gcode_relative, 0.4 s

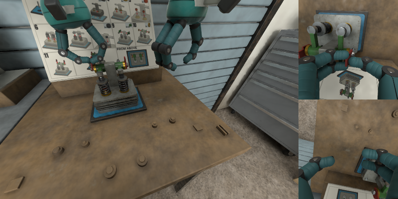R 407 -169 154, 0 0 -100, -35 94 0, 47, tips 0 -33 129, 12 31 131, -12 31 131. L 518 48 146, -1 -12 -99, -1 99 -12, 0, tips 0 9 127, 12 -7 129, -12 -7 129. Base. Head -17 40. Camera 188 -25 252, 73 -23 -64, -29 -96 0

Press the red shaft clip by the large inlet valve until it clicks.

T1 G91 G1 X0.0 Y0.0 Z0.0 A0.0 B0.0 C0.0 S46.8
T2 G91 G1 X0.8 Y-0.9 Z10.5
